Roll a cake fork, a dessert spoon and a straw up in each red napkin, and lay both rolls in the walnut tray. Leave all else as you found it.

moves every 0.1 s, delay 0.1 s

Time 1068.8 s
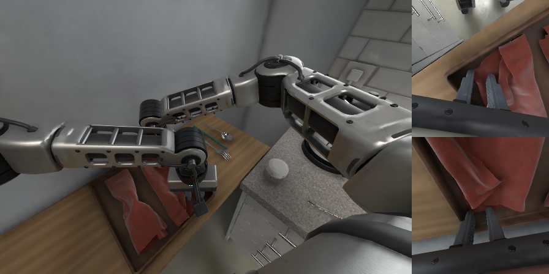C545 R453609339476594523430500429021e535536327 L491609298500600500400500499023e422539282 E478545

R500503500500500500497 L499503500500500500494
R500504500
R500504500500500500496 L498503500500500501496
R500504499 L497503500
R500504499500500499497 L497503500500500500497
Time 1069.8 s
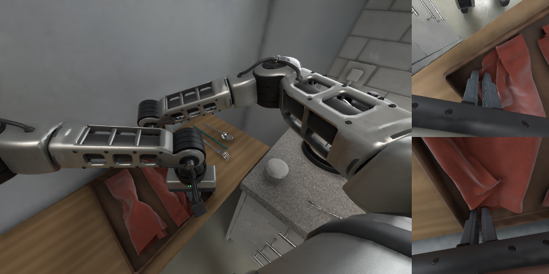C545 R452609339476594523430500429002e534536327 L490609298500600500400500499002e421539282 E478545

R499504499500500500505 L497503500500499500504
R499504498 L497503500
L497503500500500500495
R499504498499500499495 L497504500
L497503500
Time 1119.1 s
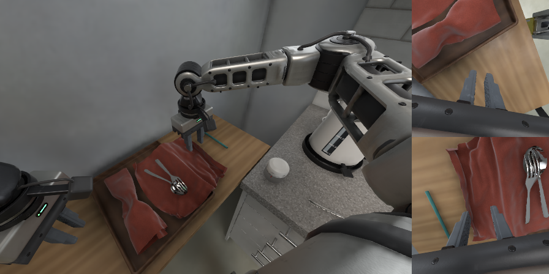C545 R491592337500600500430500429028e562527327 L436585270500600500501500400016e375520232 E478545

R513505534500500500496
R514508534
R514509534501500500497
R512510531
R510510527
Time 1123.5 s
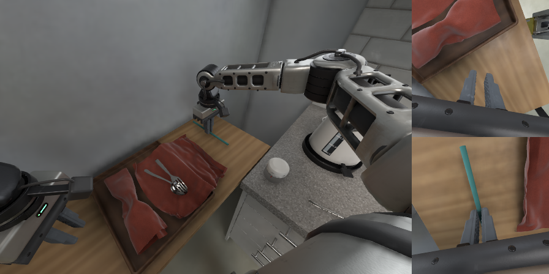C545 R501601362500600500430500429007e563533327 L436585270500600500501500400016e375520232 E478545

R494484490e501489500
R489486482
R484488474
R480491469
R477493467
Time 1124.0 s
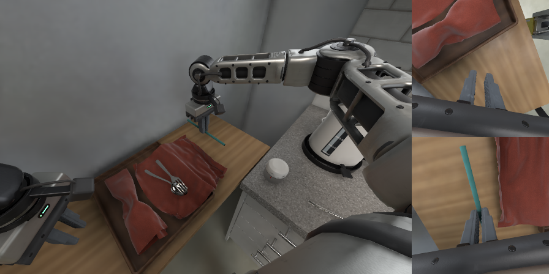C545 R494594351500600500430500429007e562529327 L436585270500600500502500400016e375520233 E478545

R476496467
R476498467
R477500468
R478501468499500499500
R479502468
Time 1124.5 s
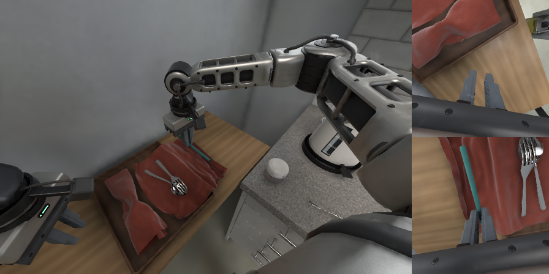C545 R481593333501600500430500429007e552529328 L436585270500600500501500400016e375520233 E478545

R480503468498500499500
R481504470498500499500
R481505472499501499500e477500499
R483506475499501499500e478501498
R486508478498501499500e480504499
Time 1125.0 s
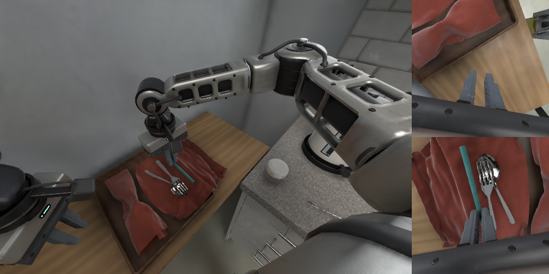C545 R471597317503600498429500429007e540530328 L436587270500600500501500400016e375521233 E478545

R490514484498501499500
R494518489499501499500
R497518494499501499500
R498514498
R500508500
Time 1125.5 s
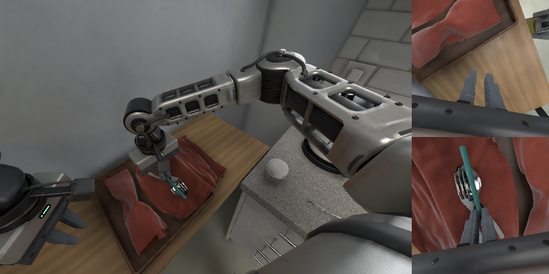C545 R468604311505600495428500431007e535535327 L436586270500600500501500400016e375520233 E478545

hold
hold
hold
hold
hold
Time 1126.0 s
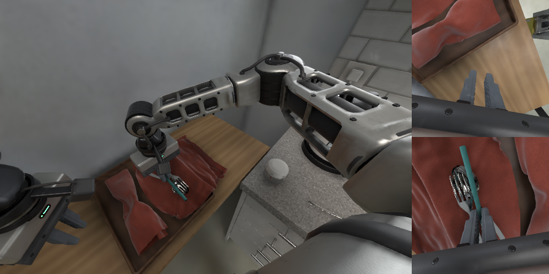C545 R468605311505600495428500431007e535535327 L436586270500600500501500400016e375520233 E478545

hold
R499501500500500500505
hold
R500501500
R500501500500500500504
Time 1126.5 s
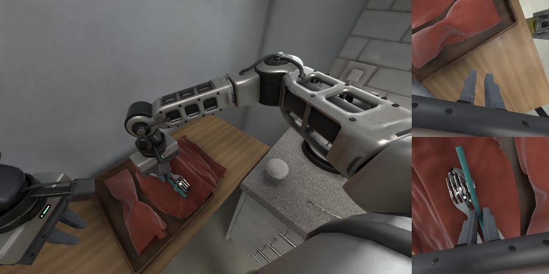C545 R468605312505600495428500431012e535535327 L436586270500600500501500400016e375520233 E478545

hold
R500500500
hold
hold
hold
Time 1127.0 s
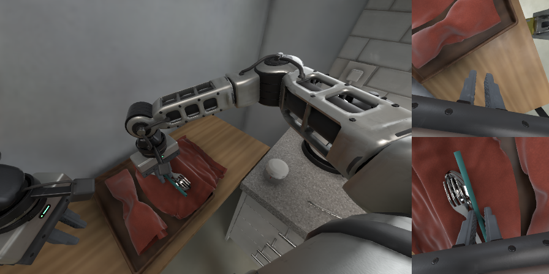C545 R468605312505600495428500431016e535535327 L436586270500600500501500400016e375520233 E478545

hold
hold
R500499500500500500504
R500494500501501501500
R499488501502501501518
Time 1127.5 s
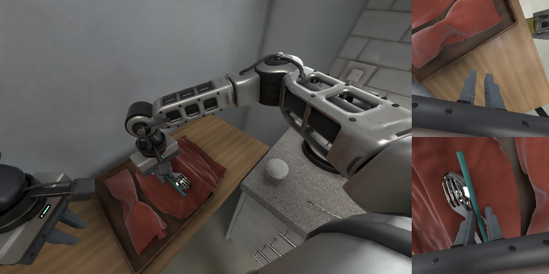C545 R468604311504600496428500431020e535535327 L436586270500600500501500400016e375520233 E478545

R496488503503500502500
R492491505504499504522
R486494509504498505500
R482496512504498505509
R483499512504498504500
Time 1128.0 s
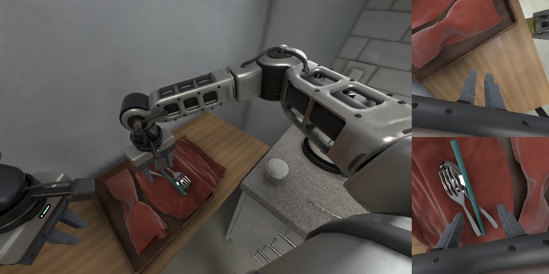C545 R462600315497600502429500430068e533532327 L436586270500600500501500400016e375520233 E478545

R487500510503499502500
R493501506
hold
hold
hold
R504501501500500500503
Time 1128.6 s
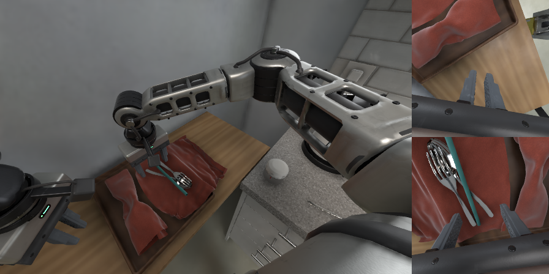C545 R459600318496600505430500429068e531532326 L436586270500600500501500400016e375520233 E478545

R509502501499500500497
R513506501
R514510500498499499497
R512513498498499498497
R510514496498500497497
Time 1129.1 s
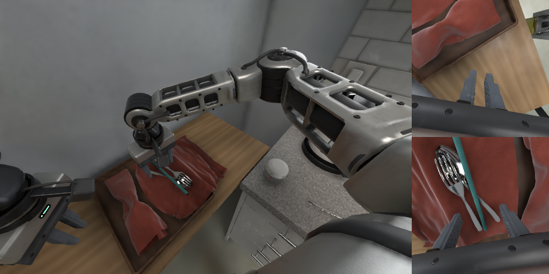C545 R464603318496600503430499428067e536534327 L436586270500600500501500400016e375520233 E478545

R507513497498500498500
R504510499498500499497
R502505499499500499500
hold
hold
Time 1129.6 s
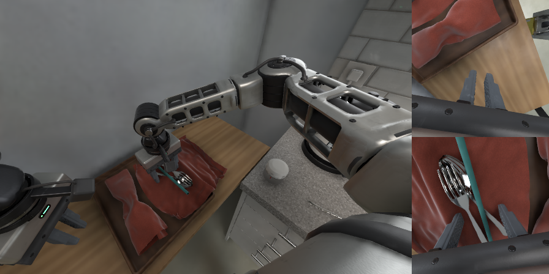C545 R467608317499600500430500428062e537536327 L436586270500600500501500400016e375520233 E478545

R500500500500500500497
R499500500
R499500500500500500497
R499500499
R500500499500500500497
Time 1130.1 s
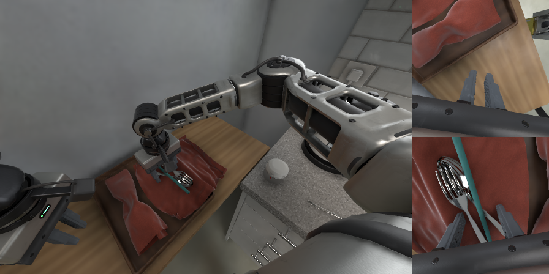C545 R467608317499600500430500428056e536536327 L436586270500600500501500400016e375520233 E478545

R499500500
R499501500500500500497
hold
R500500500
R500500500500500500497
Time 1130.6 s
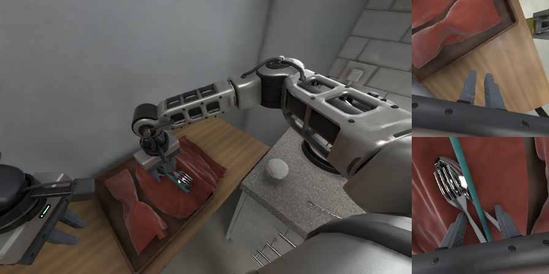C545 R466608317499600500430500428050e536537327 L436586270500600500501500400016e375520233 E478545

hold
R500500499500500500497
hold
hold
R500500500500500500497
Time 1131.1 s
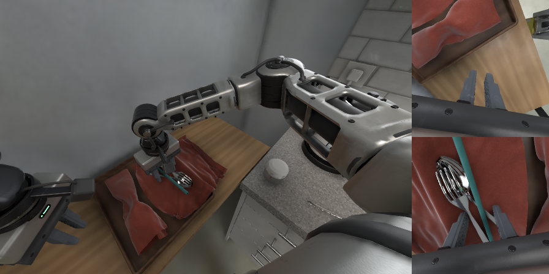C545 R466608317499600500430500428044e536537327 L436586270500600500501500400016e375520233 E478545

R499500500
R499500500500500500497
hold
R500500500500500500497
hold
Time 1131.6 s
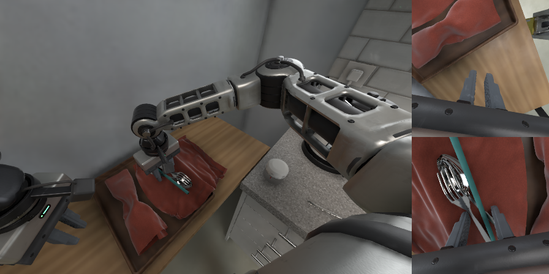C545 R466608317499600500430500428035e536537327 L436586270500600500501500400016e375520233 E478545

R500501499500500500497
hold
R499500499500500500497
hold
R500500500500500500497
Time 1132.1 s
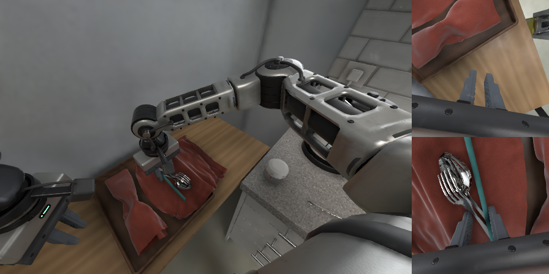C545 R466609316499600500430500428029e535537327 L436586270500600500501500400016e375520233 E478545

hold
R500500500500500500497
hold
hold
hold
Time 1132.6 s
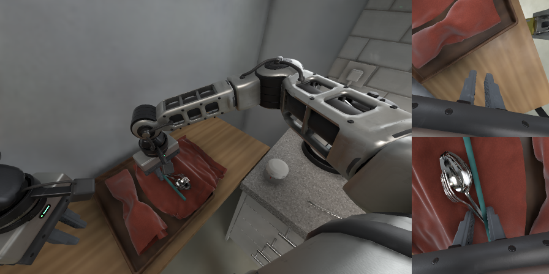C545 R466609316499600500430500428023e535537327 L436586270500600500501500400016e375520233 E478545

hold
hold
hold
R500500500500501500497
R500499500500502500496
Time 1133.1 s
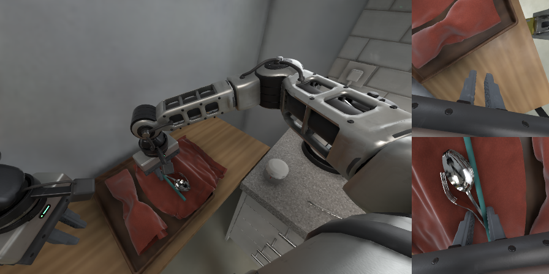C545 R466609316499600500430500429022e535537327 L436586270500600500501500400016e375520233 E478545

R500498500500503500500
R500498500500504500497
R500499500500504500500
R500500500500503500497
R500500500500503500500
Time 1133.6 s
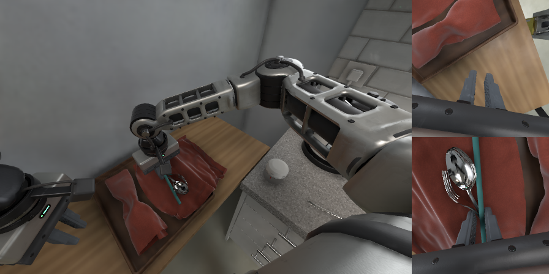C545 R466608316499600500426500433013e535537327 L436586270500600500501500400016e375520233 E478545

R500500500500502500497
R500500500500501500500
hold
hold
R501500500500500500504
hold
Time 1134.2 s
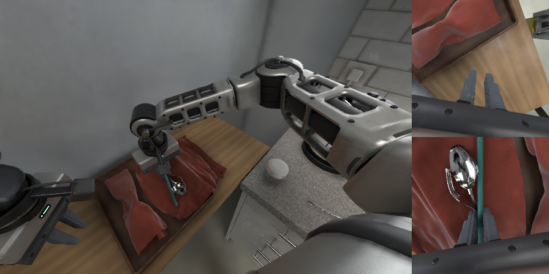C545 R466608316499600500424500435012e536537327 L436586270500600500501500400016e375520233 E478545

hold
hold
R499500500500500500505
hold
R500500500500500500505
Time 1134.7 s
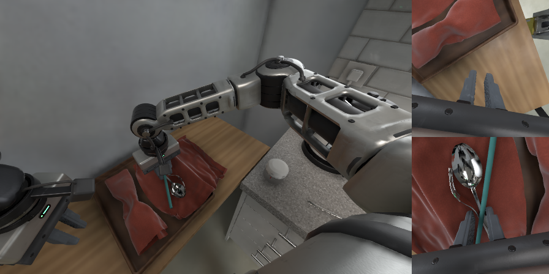C545 R466608316499600500424500435021e536537327 L436586270500600500501500400016e375520233 E478545

R500499500
hold
hold
hold
R500497500
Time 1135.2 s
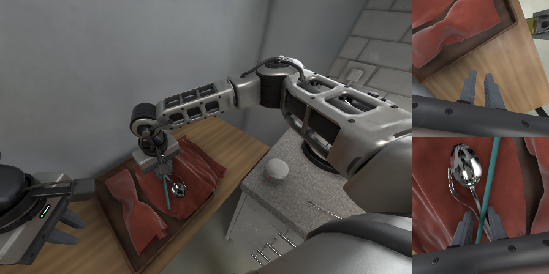C545 R466608316499600500424500435026e536537327 L436586270500600500501500400016e375520233 E478545

R500493500500500500505
R500488501500499500500
R499484501501499500497
R499481502502498501500
R499480503504498503500
